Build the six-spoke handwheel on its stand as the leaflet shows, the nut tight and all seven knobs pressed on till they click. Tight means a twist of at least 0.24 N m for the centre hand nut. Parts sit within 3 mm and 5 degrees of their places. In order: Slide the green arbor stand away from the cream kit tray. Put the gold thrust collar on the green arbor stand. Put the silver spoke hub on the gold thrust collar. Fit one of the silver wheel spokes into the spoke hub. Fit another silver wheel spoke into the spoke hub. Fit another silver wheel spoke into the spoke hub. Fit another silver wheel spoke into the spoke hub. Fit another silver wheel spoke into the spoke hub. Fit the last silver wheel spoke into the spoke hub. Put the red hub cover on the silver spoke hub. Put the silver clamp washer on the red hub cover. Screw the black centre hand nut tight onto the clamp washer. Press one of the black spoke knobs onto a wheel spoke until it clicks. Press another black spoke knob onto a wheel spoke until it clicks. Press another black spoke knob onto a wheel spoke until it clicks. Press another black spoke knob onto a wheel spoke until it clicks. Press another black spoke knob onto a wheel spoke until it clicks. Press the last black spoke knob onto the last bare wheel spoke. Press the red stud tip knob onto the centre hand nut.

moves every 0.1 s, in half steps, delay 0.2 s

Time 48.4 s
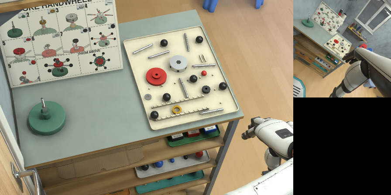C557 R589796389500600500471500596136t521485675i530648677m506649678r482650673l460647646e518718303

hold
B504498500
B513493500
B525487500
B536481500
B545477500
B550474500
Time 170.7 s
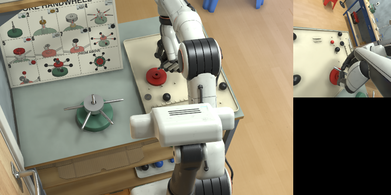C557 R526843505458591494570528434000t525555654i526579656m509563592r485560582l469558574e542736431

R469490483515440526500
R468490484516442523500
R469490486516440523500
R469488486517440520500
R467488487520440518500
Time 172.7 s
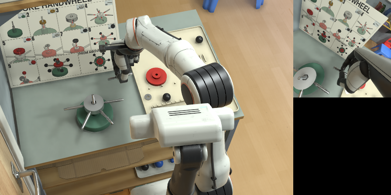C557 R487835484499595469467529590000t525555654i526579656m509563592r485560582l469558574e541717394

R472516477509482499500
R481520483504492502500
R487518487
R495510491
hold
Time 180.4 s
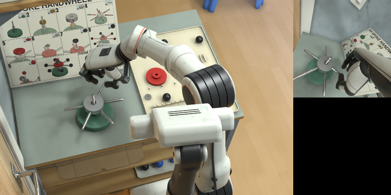C557 R473835478500600500405500532009t524545654i525589657m509561605r486557594l470555584e542716393

R502516499
R502508499
hold
hold
Rt500503500i500497500
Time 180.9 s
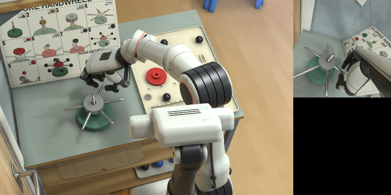C557 R473840478500600500405500532009t524545654i525589657m509561605r486557594l470555584e541717395

Rt500505500i500495500
Ri500495500
Ri501495500
Rt500502501i501495500
Rt500502501i501495500
Rt500503500i500495500
Rt500504500i500495500
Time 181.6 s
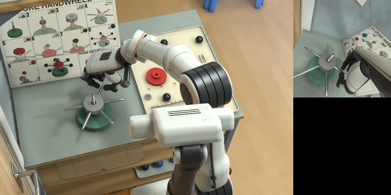C557 R473840478500600500405500532001t524550655i526582657m509561605r486557594l470555584e541717395

Rt500504500i500495500
Rt500500499i500499499
Rt500502498i500497497m500501499r500500499l500500499
Rt501504497i501495496m500500496r500500496l501500496
Rt501506497i501494497m500500495l501501496
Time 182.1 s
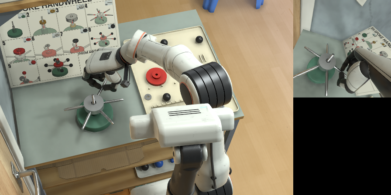C557 R473840478500600500405500532000t524552656i526578658m509561605r486557594l470555584e541717395

Rm500500495r500500496l501501496
Rm500500495r500500496l501501496
Ri501494497m500500496r500501496
Rm500500496r500501496l500501497
Rm500500496r500501496l500501497
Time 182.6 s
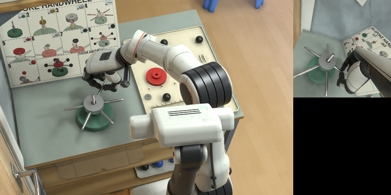C557 R473840478500600500405500532000t525552655i526577657m509562598r486557588l470557579e541717395

R499498498m500500496r500501496l500501497
R496498498m500501496r500501496l500501497
R495498496
R498498492m500502498r499502498l500501499
R498500489
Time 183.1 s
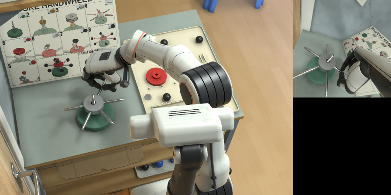C557 R472840478500600500405500532000t524552655i526577657m509562591r486558582l469558574e540717395

R499500487
R499500487
R499498487
R497500488
R498500489
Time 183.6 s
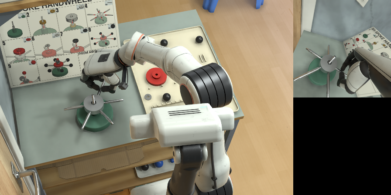C557 R472840476500600500405500532000t524552655i526578657m509564589r486560580l469559573e541717394

R500500493
hold
hold
Rt501505498i501496498r500501499
Rt500502499i500499499
Rt500499500i500501500r500499500
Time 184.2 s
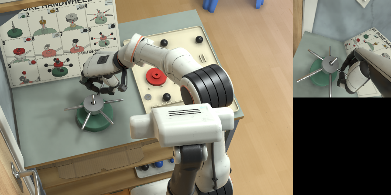C557 R471840474500600500405500532000t524553655i526577657m509564589r486560580l469559573e541717393

Rt500498500r500499500
Rt501497500i500502500
Rt500497500i499503500
R502498499t500495500i499507500m500499502r500500502l500499502
Rt500495500i499508500m500498507r500497504l500500504
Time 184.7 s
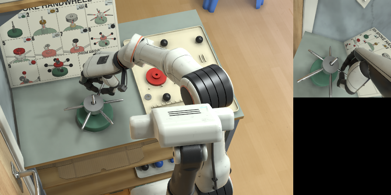C557 R471840474500600500405500532000t524551655i526579657m509564589r486559580l469559573e541717393

Rt500497500m500499508r500498508l500499505
Rm500500509r500499506l500499505
Rm500500504r500500504l502496505
Rm500500503r500500503l501498504
R503498498m500500503r500500503l501498504
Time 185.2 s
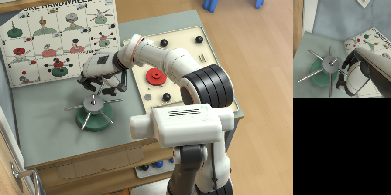C557 R471840474500600500405500532009t524545654i525588657m509562598r486557587l468558578e541717393

Rr500500503l500500503
R502496499m499500503r500500503
R503490501m499500503
R504482502
R503478505r500500501
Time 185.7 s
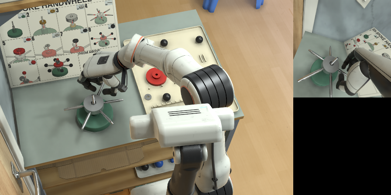C557 R471840474500600500405500532009t524545654i525588657m509562603r486557592l469555584e541716393

R503478505m500500501
hold
R503494501
hold
hold
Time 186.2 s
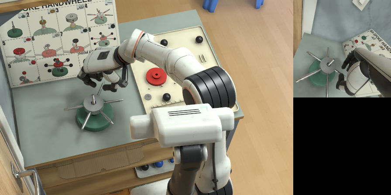C557 R471836475500600500405500532008t524545654i525588657m509562605r486557594l469555584e542716391

R528488500489514502500
R556478500478528502500
R568482502468540500500
R568492502461548500500
R567502503455552499500
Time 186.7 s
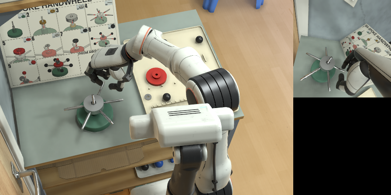C557 R479833475498599489411503545008t524545654i525588657m509562605r486557594l469555584e544716390

R564504502456552496500
R559506502457552493500
R557506502457552493500
R553506499458550492500
R555506498457552490500
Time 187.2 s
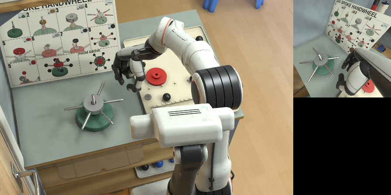C557 R495833474485587454442530576008t524545654i525588657m509562605r486557594l469555584e546716393

R554508496458552488500
R553508495459552485500
R553506495460552484500
R554506496462552483500
R551508496463552480500
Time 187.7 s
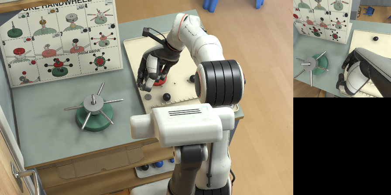C557 R508834472463567436487565575008t524545654i525588657m509562605r486557594l469555584e549718399

R549508492463552480500
R546508492464552477500
R547506493464552475500
R546506492466550474500
R548508490468550473500
